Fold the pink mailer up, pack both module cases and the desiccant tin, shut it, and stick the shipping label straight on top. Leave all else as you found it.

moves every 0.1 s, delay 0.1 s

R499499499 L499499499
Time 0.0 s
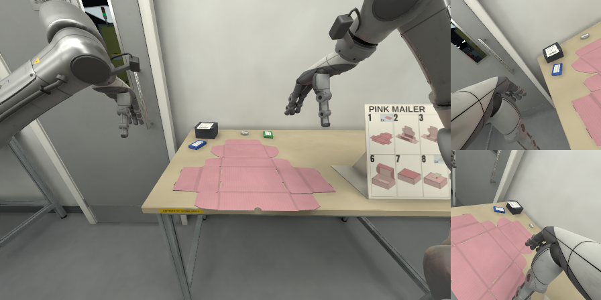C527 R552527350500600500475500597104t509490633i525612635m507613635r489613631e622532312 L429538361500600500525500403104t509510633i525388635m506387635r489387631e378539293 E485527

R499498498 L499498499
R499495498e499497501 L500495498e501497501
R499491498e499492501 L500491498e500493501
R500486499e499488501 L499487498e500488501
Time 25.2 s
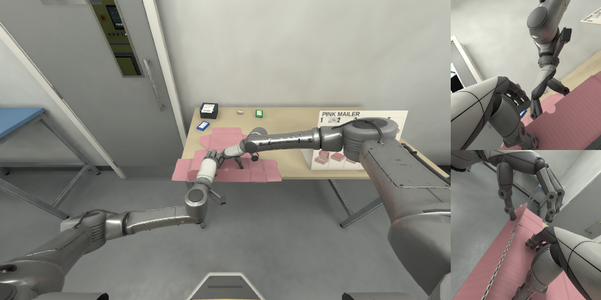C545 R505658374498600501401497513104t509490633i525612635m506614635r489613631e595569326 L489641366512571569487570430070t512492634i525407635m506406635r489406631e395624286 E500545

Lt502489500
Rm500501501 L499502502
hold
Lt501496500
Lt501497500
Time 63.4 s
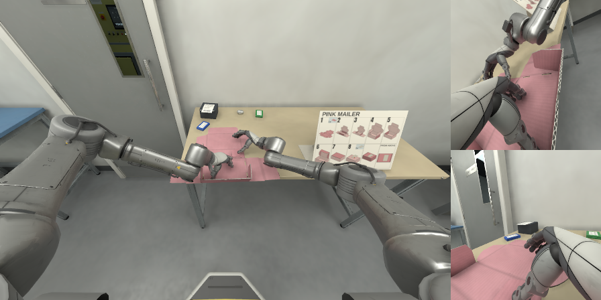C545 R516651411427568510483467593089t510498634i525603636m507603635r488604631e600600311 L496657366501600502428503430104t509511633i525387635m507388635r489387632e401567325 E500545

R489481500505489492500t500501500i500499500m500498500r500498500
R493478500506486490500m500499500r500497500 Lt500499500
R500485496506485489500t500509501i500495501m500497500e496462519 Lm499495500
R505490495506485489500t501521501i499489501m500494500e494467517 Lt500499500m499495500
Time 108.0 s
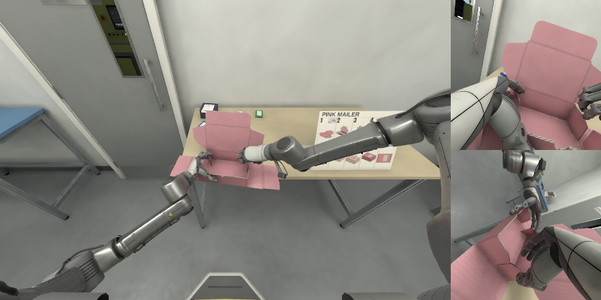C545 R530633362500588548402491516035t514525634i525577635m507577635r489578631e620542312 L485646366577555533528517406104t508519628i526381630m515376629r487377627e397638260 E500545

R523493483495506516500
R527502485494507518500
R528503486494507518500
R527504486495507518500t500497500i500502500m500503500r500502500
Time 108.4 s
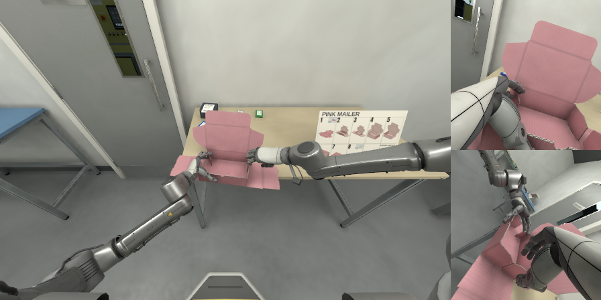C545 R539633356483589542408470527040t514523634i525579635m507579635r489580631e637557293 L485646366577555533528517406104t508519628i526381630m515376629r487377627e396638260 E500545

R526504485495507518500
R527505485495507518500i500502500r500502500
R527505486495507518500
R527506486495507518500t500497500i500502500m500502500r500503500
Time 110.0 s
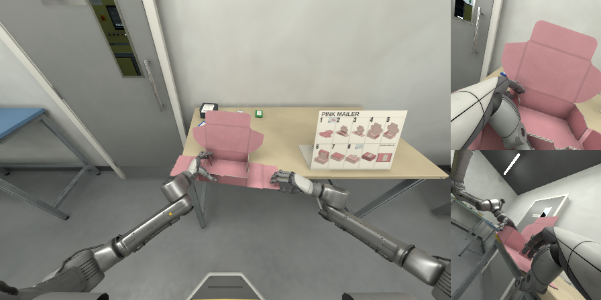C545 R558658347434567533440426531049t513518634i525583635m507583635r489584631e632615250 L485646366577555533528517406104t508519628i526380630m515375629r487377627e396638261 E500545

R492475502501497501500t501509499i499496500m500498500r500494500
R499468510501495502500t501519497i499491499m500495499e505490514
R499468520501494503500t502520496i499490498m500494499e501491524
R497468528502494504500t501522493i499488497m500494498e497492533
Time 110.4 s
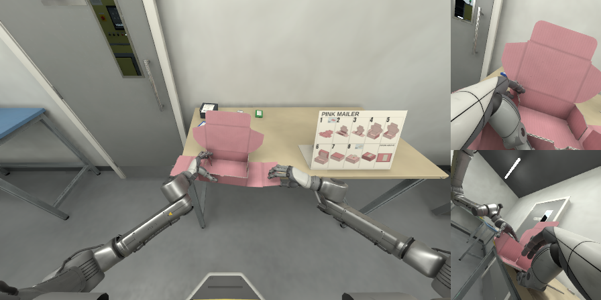C545 R555647351430565530440424526026t516534632i524574634m507578634r489578631e634612255 L485646366577555533528517406104t508519628i526380630m515375628r487376627e396638261 E500545

R494470531502494505500t500514495i500493498
R492471532502494507500t499510496i500496499
R489472531503494508500t499506498i500497500m500498500
R481473522503494509500t500512496i499491498m500491499r500499500
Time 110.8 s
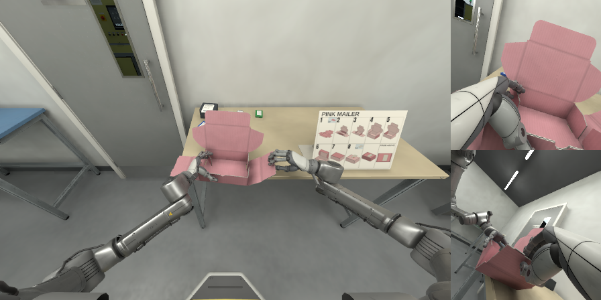C545 R552634365421556525447417517006t519548628i524565632m507574633r489578631e630610270 L485646366576555533529517406104t508519628i526380630m515375628r487377627e396638260 E500545

R472473512503494510500t500511496i499491498r500495500
R465476505503496511500t499507498m500493499r500492500
R462479505504499512500t498503500i500494499m500497500r500490500
R459486505504500512500t498501501i500495499m500497500r500493499
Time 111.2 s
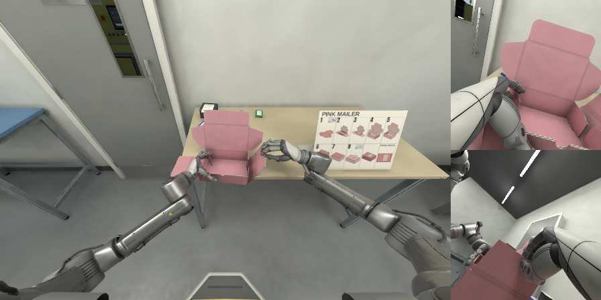C545 R540625367413544523458410511001t519549628i524564633m507568634r489572632e622615277 L485646366576555533529517406104t508518628i526380630m515375628r487377627e396638260 E500545

R459492506503499512500t498497502i500498499m500499500r500497499
R464502506502498508500t498496502i500499500m500500501
R472511504501497503500t497484505i501507503m500503502r500502500
R488519502499497498500t496481505r500502500
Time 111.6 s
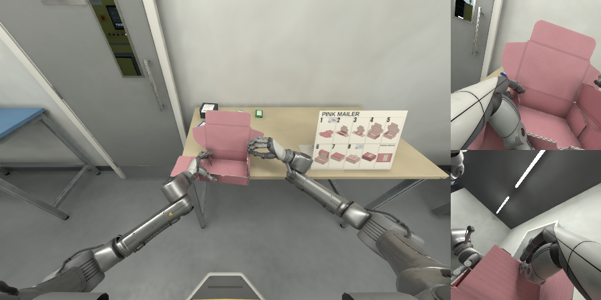C545 R526624369408533521468406507008t517542632i524565634m507568635r489569631e611621282 L485646366577555533528517406104t508518628i526380630m515375628r486377627e397638260 E500545

R502520499498498494500t497482503i501505501
R505514499497499487500t497486502m500501500
R500505499497499482500t498488502
R495500499496499481500
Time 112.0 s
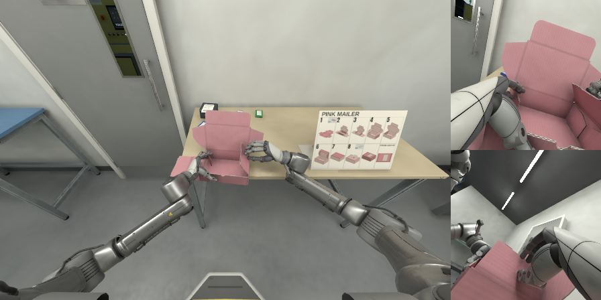C545 R526630369415550517451414510025t515529635i525570635m507570635r489570631e615616284 L485646366576555533528517406104t508518628i526380630m515375628r486377627e396638260 E500545

R494500499496499481500t498489501i500502500m500502500r500502500
R495500499497499483500
R497501499498500486500t499494500
R499501499498500490500t500502499i500504500m500504500r500504500
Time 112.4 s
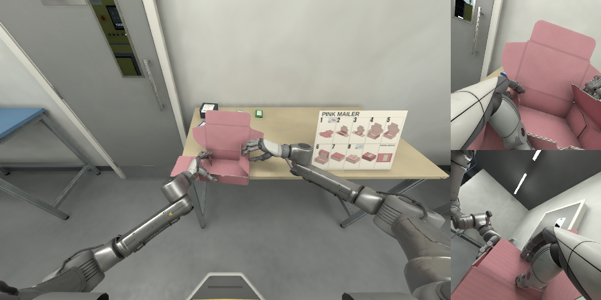C545 R525631368427567514434426513036t513520635i525572635m507572635r489572631e622605289 L485646366577555533528517406104t508518628i526380630m515375628r486377627e396638260 E500545

R500502499499500494500t501506499m500502500r500503500
R501503499499500496500t501503499i500506500m500505500r500505500
R501503499499500497500t500502499i500504500m500502500r500502500
R501504499499500497500t500497500i500506500m500505500r500505500
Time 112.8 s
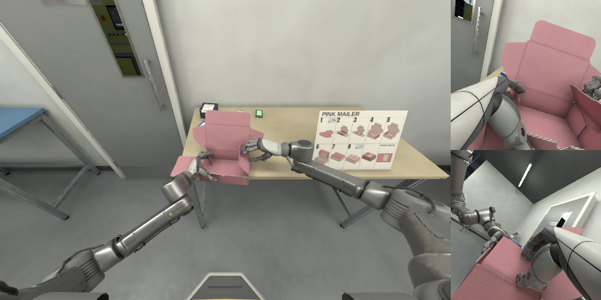C545 R526632368432572513429431514037t514525634i525579635m507577635r489577631e623602290 L485646366577555533528517406104t508518628i526380630m515375628r486377627e396638260 E500545

R501504500500500497500t500498500i500503500m500502500r500502500
R500504500500500496500t499495500i500505500m500505500r500504500
R500503500499500496500t500498500i500501500m500502500r500502500
R500503499499500497500t499495500i500504500m500505500r500505500
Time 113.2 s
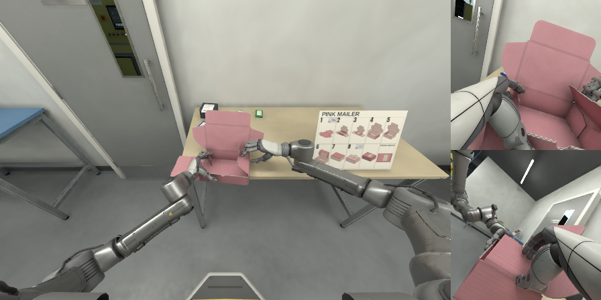C545 R527634368435575512426434515047t514521634i525585635m507581635r489582631e624600291 L485646366577555533528517406104t508518628i526380630m515375628r486377627e396638260 E500545

R498506500500500497500t499493500i499506500m500507500r500507500
R490515501500500499500t498491500i499509500m500509500r500509500
R484522502500500501500t500499500i500502500m500501500r500501500
R488522500500500499500t500499500i500501500m500501500r500501500
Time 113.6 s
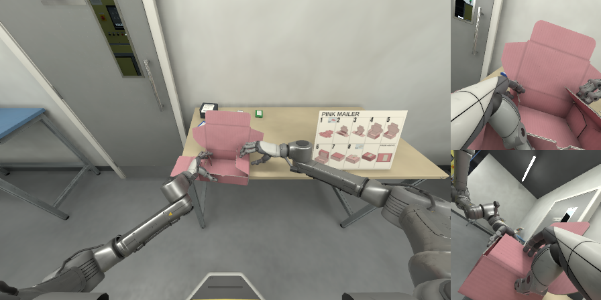C545 R524639368436575512426434515061t512513634i524593635m507588635r489589631e621602292 L485646366577555533528517406104t508518628i526380630m515375628r486377627e396638260 E500545

R496515498499500494500i501496500
R500508498r500501500
R500503499t500505500i500499500m500498500r500497500
Rt500508499i500498500m500497500r500496500
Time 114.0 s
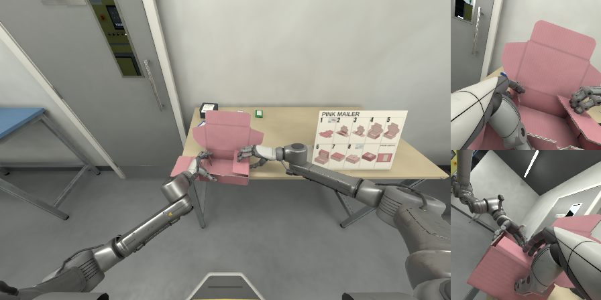C545 R524643368439579512423438515059t513514634i525589635m507590635r489587631e621602292 L485646366577555533528517406104t508518628i526380630m515375628r486377627e396638260 E500545

Rt500507499
Rt500507500i500497500m500495500r500497500
Rt500506500
Rt500506500r500498500
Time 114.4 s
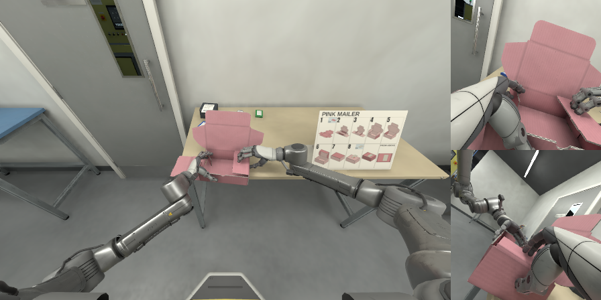C545 R524643368439579512423438515056t513516634i525587635m507589636r489584631e621602292 L485646366577555533528517406104t508518628i526380630m515375628r486377627e396638260 E500545

Rt500504499
R498500500500499498500t500505499m500496499
R497503500499499492500t500507499
R497505501497499485500t500508500i500498500m500495500r500499500
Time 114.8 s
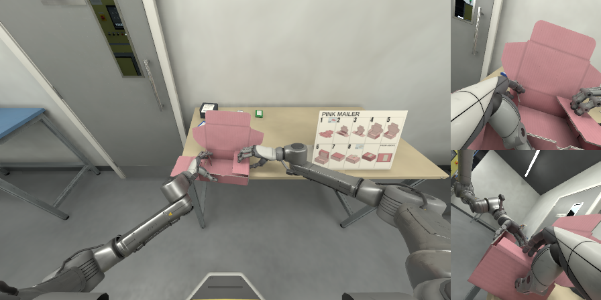C545 R524644368445583510419444515053t513518634i525587635m507587635r489583631e621600294 L485646366576555533528517406104t508518628i526380630m515375628r486377627e396638260 E500545

R496506502496498482500t500507500i500497500m500495500
R497507502497498481500t500505500i500497500m500495500r500498500
R497509501497499482500t499505500i500497500m500495500r500497500
R498509499497500483500t499505500i500497500r500497500
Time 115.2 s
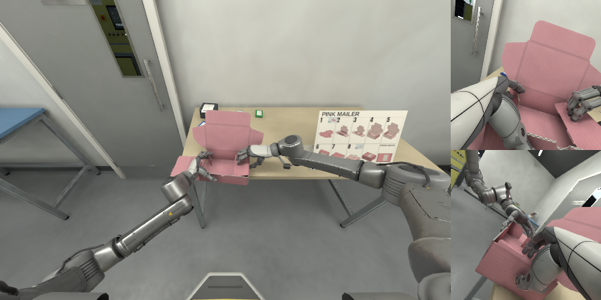C545 R524648368468594505407467516044t514523634i525583635m507582635r489580631e620585304 L485646366577555533528517406104t508518628i526380630m515375628r486377627e396638260 E500545

R499509498497500484500t499505499i500497499m500496499r500497500
R499509497497500484500t499505499i500496500m500496500r500499500
R500510497497500484500t498504499m500496500r500499500
R502510498498499485500t498503500i500498500r500498500
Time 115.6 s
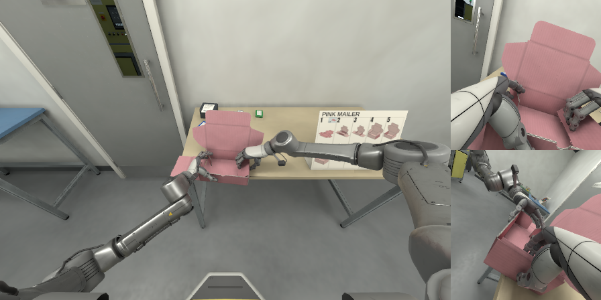C545 R525652367489599502402489517035t515527633i525579635m507579635r489579631e616572313 L485646366577555533528517406104t508518628i526380630m515375628r486377627e396638260 E500545

R503510499498496488500t500504500i500498500m500497500r500499500
R503508500499493490500t500504500i500498500m500497500r500499500
R502505500499494494500t500504499i500497499m500496499r500499500
Rt500505499i500495499m500496499
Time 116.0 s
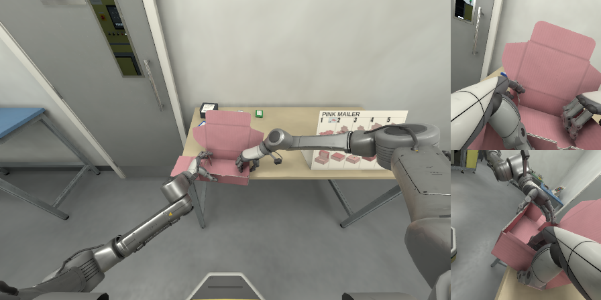C545 R527655367500600500400500510029t515531633i525577635m507577635r489577631e611567318 L485646366577555533529517406104t508518628i526380630m515375628r486377627e397638260 E500545

Rt500505499m500496500r500499500
Rt500505499i499495500m500496500r500499500
Rt500505499i499494500m500495500r500498500
Rt500506499i499493499m500494499
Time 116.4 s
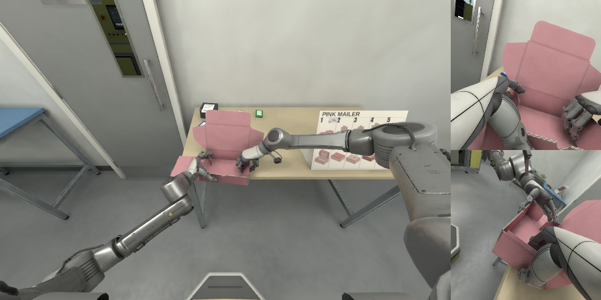C545 R527655367500600500400500510023t516536632i524575635m507574635r489576631e610567318 L485646366577555533528517406104t508518628i526380630m515375628r486377627e397638260 E500545

Rt500508498i500493498r500498500
Rt500509497i500492498m500494498r500498500
Rt500510497i499492498m500493498
R500500500t500511497i499492498r500498500
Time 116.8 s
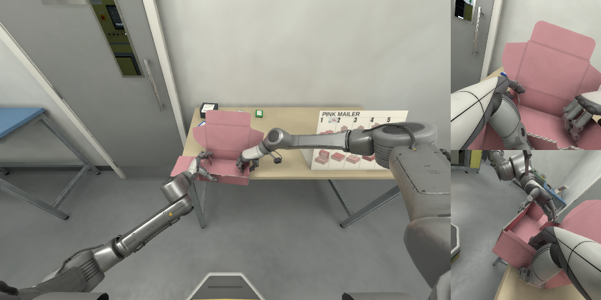C545 R527655367500600500400500510019t517538632i525573635m507572635r489573631e610567318 L485646366577555533528517406104t508518628i526380630m515375628r486377627e396638260 E500545

Rt500512496i499491498m499493498r500498499
Rt500513496i499490498m499493498r500497499
Rt500514496
Rt500515495i499490497m500492498
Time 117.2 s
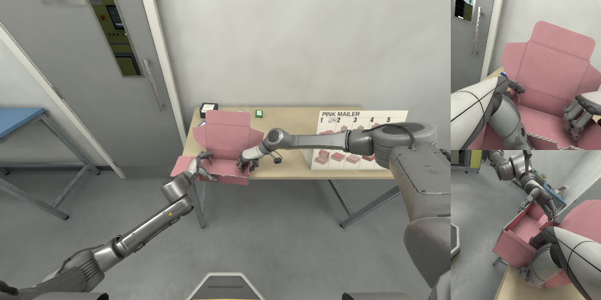C545 R527655367500600500400500509017t517538632i524571635m506571635r489571630e610567318 L485646366577555533528517406104t508518628i526380630m515375628r486377627e396638260 E500545

Rt500517494i499489497
R500499500500500503500t501518493i499488496m500491497
R501499499501500510500t501519493i499487497r500499500
R503498499502500516500t501521492i499487496m499491497
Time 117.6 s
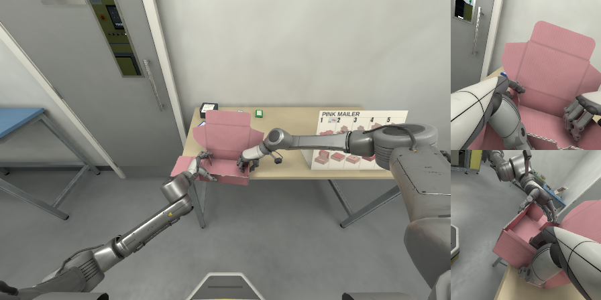C545 R527655366495600500401495509015t517539632i525570635m507570635r489570630e613570316 L485646366577555533528517406104t508518628i526380630m515375628r486377627e397638260 E500545

R504497499502500518500t501522491i499487496m499491497r500498500
R504497500502500518500t501523491i499486496m500490497
R503498500502500518500t501522491i498485495m500489496r500497500
R503499500501501516500t501522490i498484494
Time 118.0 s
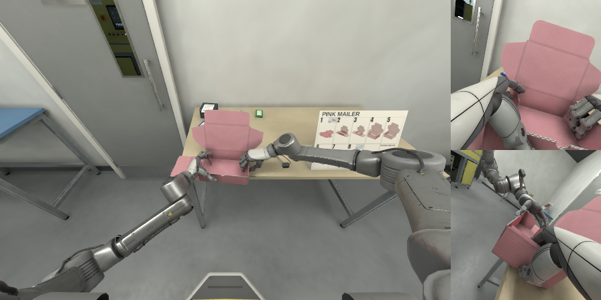C545 R528654366468595503406468509011t517542632i525570635m507569636r489570631e619585306 L485646366576555533528517406104t508518628i526380630m515374628r486377627e396637260 E500545

R501499499t500522491m499489495r500496499
Rt500521491i498483494r500494498
Rt500521491
Rt500521491i498484494
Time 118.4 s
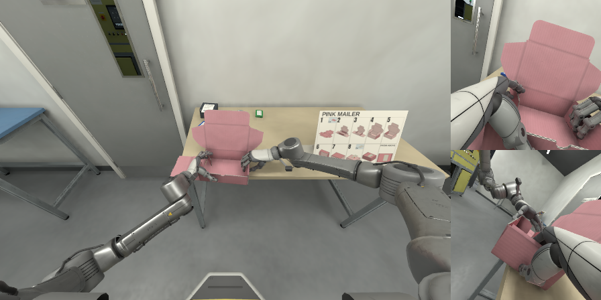C545 R528654366464593503407464509011t517542631i525569635m506569636r489570631e620589303 L485646366576555533528517406104t508518628i526380630m515374628r486377627e396637260 E500545

R499498500500500498500t500521491
R497499500499500491500t500521491
R496499500499500485500t499521491
R495499500499500483500t499521491
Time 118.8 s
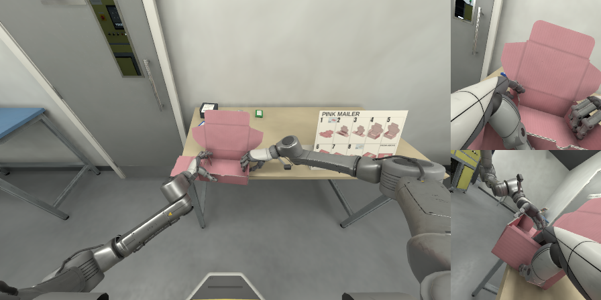C545 R528654366478598502403478509010t517541632i525568635m506568635r489568631e618582307 L485646366576555533528517406104t508518628i526380630m515374628r486377627e396638260 E500545

R495500500498500482500t499522491
R495500500498500482500t499523490i498487495r500498499
R495500500498500482500t499523490
R495501500499500482500t500526489i499487496m500492497
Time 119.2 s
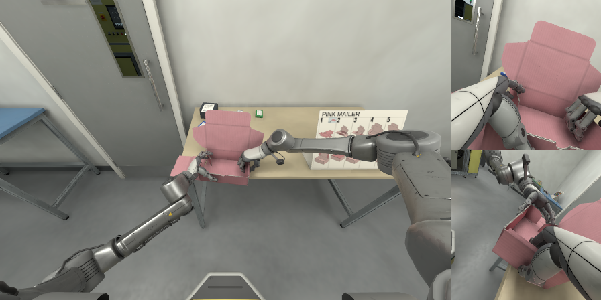C545 R527655366503600499400503509009t517540632i524565633m506565634r489566630e610567318 L485646366576555533529517406104t508518628i526380630m515374628r486377627e396638260 E500545

R497500500499500487500t500526489i499488497r500500501
R500499500500500501500t500527488i499490497
R502498500501500512500t500527488r500499500
R504498499502500518500t500528487i498489496m500493497r500498499
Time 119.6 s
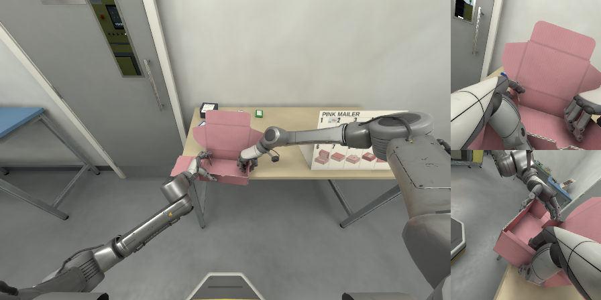C545 R527654366499600500400499509007t517541633i525564634m506564634r489565630e610565318 L485646366576555533528517406104t508518628i526380630m515374628r486377627e396638260 E500545

R504497499502500519500t500527487m500492497
R503498499502500519500t499526488r500499500
R502498500502500518500t499524489i499487495 Li498499500
R502498500502500519500t498524489r500498500
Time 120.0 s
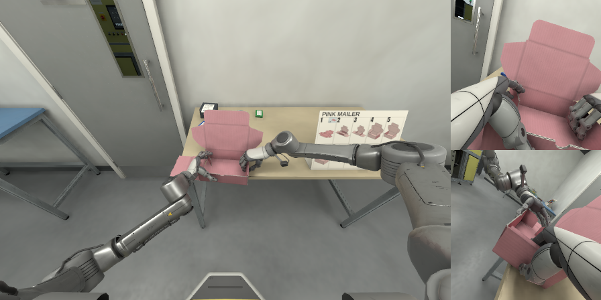C545 R528653366477597502403477509006t518543632i524565634m507565635r489566631e618580308 L485646366576555533528517406104t508519628i526379630m515374628r486376627e396637260 E500545

R502498500501501516500t498523490r500497499
Rt498523490r500496499
Rt498523490
Rt498524490
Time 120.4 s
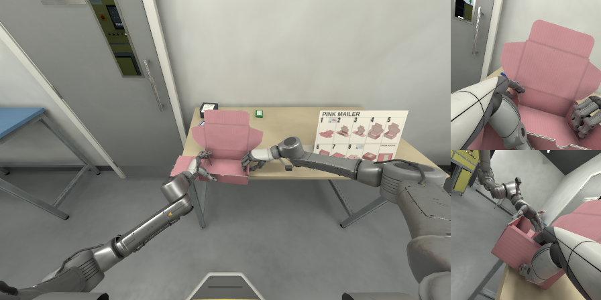C545 R528653366465594503407465509006t517542632i525565634m507565635r489566631e620587303 L485646366576555533529517406104t508519628i526379630m515373628r486377627e396638260 E500545

Rt498524490r500495498
R499498499500500500500t498524490
R498500499500500494500t497524490
R496500499499500489500t497524489
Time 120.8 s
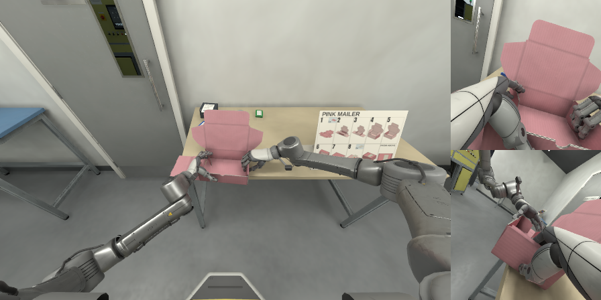C545 R528654366469595503405469509006t517543632i525565634m507565635r489566631e619585305 L485646366576555533529517406104t508519628i526379630m515373628r486376627e396638260 E500545

R495501499499500486500t497523489i498487496
R495502500499500486500t497523489 L498502497i498499499m493505502
R495502500498500485500t497524489r500497499 L496493494496501498500t500501500m493504502r503504501
R496501500499500487500t497524489i499489496 L492486491496502498500t500502499i499497498m493503501r503500499
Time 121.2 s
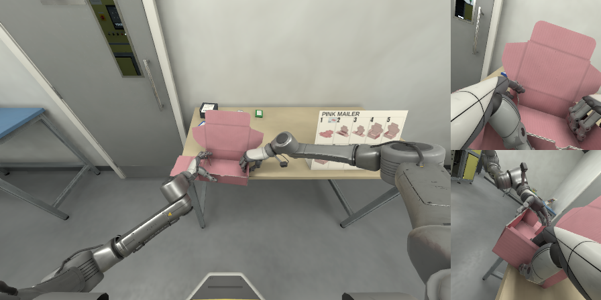C545 R527655366491600500401491510004t517542632i524563634m507563634r489564630e615573313 L484645364577556532528515405104t508519628i525379629m512374629r486378627e395637260 E500545

Rt497525488i499490496 L487484488t500503499m495502500r503498497e475484503
Rt497526488i499489496m500492497 L484483487i500498499m497501499r502497497
Rt497526488 L484481489m498499500
R501501499500499499500t497525488 L488473490r500499500
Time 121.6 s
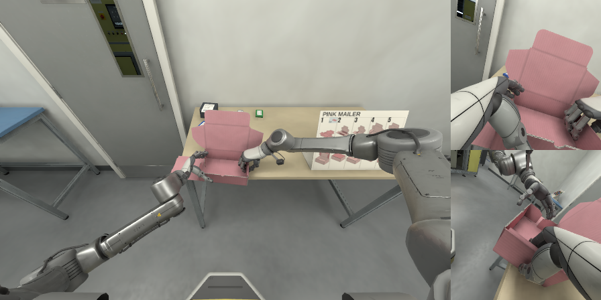C545 R527655366495600501401495509004t518543632i525563634m507563634r489563630e613569315 L478637360578555530528513405104t507522627i525376628m507376629r489375624e386631259 E500545

R501501502500498499500t496525488i498489496 L493461487500501501500m499500500
R501501504500496500500t496525488 L501458485501502504500t500498500i500503502m500504502r500502502e483480519
R501501505500496500500t496525488 L510468488501503508500t500496502i500504503m500505503r500505503e490481527
R501501505500496500500t496525488 L515482492502504512500t500496502i500506503m500505503r500506503e498485530
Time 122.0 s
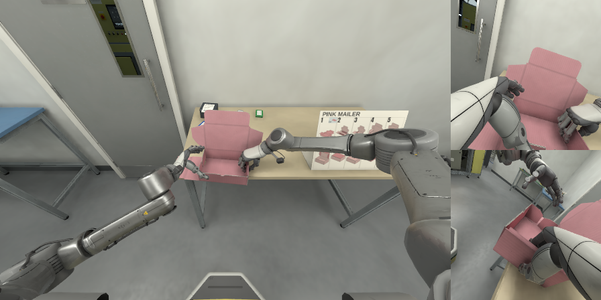C545 R528654368495600500400495505003t518543632i525563634m507563634r489563630e612570316 L479624355575559529525515404104t508520628i525378630m507379631r489377626e380624265 E500545

R501501506500495500500t496525488 L517492495502504513500t500496502i500506503m500505503r500506503e503488530
R501501505500495500500t496525488 L517498496502504514500t501494503i500506503m500505503r500505503
R501501505500496499500t496525488 L517500497502504513500m500505503r500504503
R501501503500496499500t496525488 L517500497502505513500t501494503i500505503m500505502r500506502
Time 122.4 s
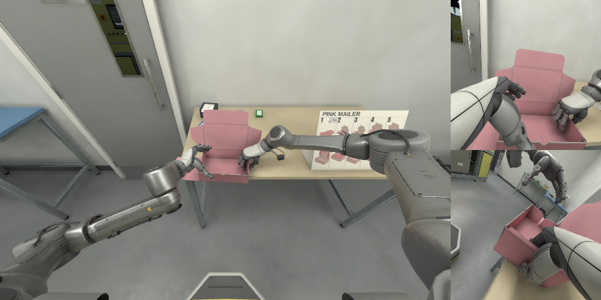C545 R528654370495600500400495499003t518543632i525563634m507563634r489563630e609572317 L485623354564571527516522404104t508514631i525386634m507385635r489384630e382621276 E500545

Rt496525488 L518501497502505513500t501493503m500506501r500505501
Rt495525488 L518502497503504514500t501491502i500506501m500507500r500507501
Rt495525488 L518502497502504514500t501491501i500507500r500506500
Rt495525488 L518502497502504514500t501494500i500507500m500506500r500507500
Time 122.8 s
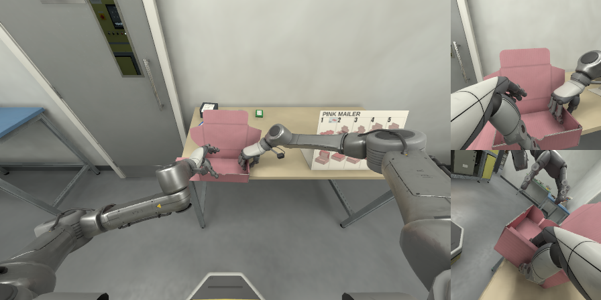C545 R528654370495600500400495497003t518544632i525564634m507563634r489563630e609572317 L492625353550583526505528404092t510502634i525395635m507394635r489394631e388619286 E500545

Rt495525488 L518502497502504513500t501496500i500505500m500505500r500505500
Rt495525488 L517502497502504513500t501495500i500506500m500507500r500506500e518491526
Rt495525488r500498500 L517502497502504513500t501495500i500505500r500505500e518489526
Rt495525488 L517502497502504514500t501493500i500506500m500506500r500507500
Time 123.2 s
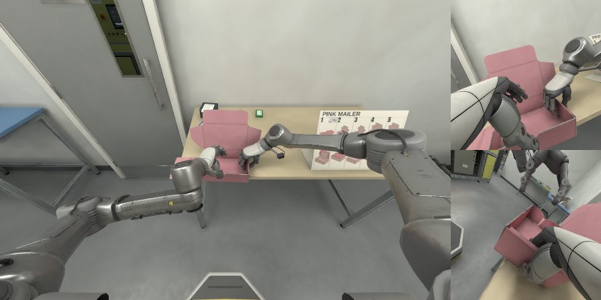C545 R528655370495600499400495497003t518543632i525564634m507563634r489562630e609572317 L499626352535590527494531405079t511496634i525402635m507401635r489401631e395616296 E500545

Rt495525488 L518502497502504513500i500505500m500505500
Rt495525488r500498499 L518502497502504513500t501494500i500507500m500507500r500507500
Rt494525488 L518503497502504513500t501492500m500508500
Rt494525488 L520504497502504514500t502490500i500507500m500510500r500507500
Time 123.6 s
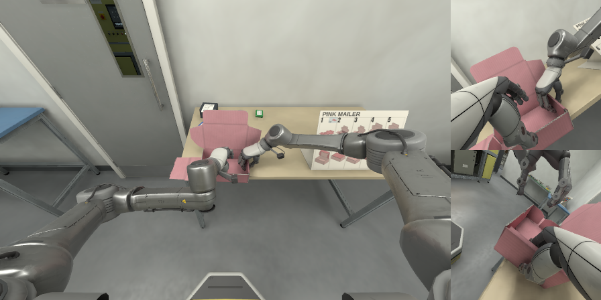C545 R528655370495600500400495497003t518543632i525564634m507563634r489562630e609572317 L505628351521594528484532406064t512489634i525409635m506409635r489408631e405613304 E500545

Rt494525488m499493497 L525507497502504513500t502490500i500508500m500510500r500508500
Rt494525488 L532514497502503511500t501497500i500505500m500505500r500505500e537497517
Rt494525488 L540522497501502506500t500498500i500505500m500504500r500505500e541503511
Rt494525488 L537521498t500499500i500502500m500501500r500504500
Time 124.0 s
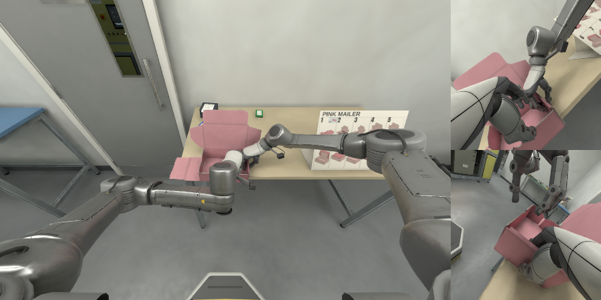C545 R528654370495600500400495497003t518544632i525564634m507563634r489562630e609572317 L517634350508595530476531408048t513481634i525416635m506418635r489416631e420613311 E500545

Rt494525488 L521512499t501488498i499507499m500504499
Rt494525488 Lt500499500i500502500m500501500
Rt493525488 Lt500496500i500503500m500502500
Rt493525488 Lt499504501i500499501m500499501
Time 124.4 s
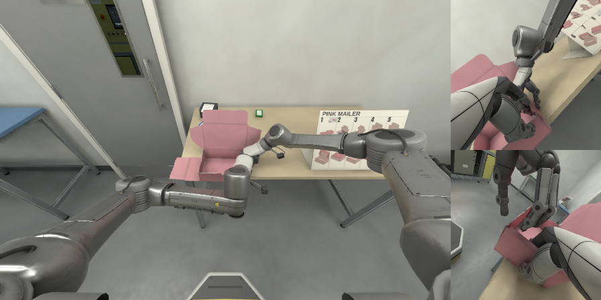C545 R528654370495600500400495497003t518543632i525564634m507563634r489562630e608572317 L522637350508595530475531408039t514476634i525421635m506421635r489419631e425614310 E500545

Rt493525488 Li500499500m500499500
Rt493525488
Rt493525488
Rt493525488 L498499498t500501500
Rt493525488
Rt492525488
